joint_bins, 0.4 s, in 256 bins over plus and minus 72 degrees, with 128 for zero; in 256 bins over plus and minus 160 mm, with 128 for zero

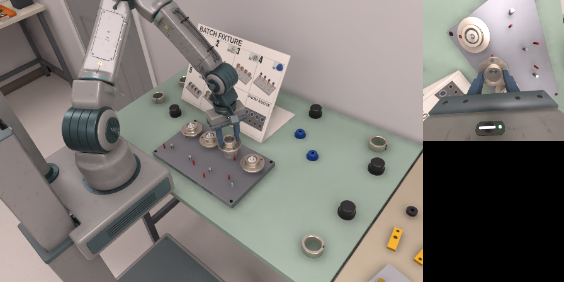R joints -31 50 -65 132 69 48 31, 396 -137 87, -1 0 -100, -91 42 1, 43. Torso joints 612. Base. Camera -169 -729 850, 47 56 -68, 68 -72 -12

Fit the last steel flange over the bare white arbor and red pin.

132 133 134 128 137 126 122 77 129 128 128 128
